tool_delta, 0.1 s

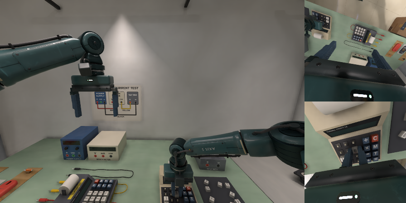R 104 468 385, 0 100 0, 100 0 -3, 17. L -183 109 354, 0 100 0, -100 0 -5, 110. Base. Camera 515, 0 19 98, 100 0 0

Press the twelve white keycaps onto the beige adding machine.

R500500500500500500515 L499500500 B500500500
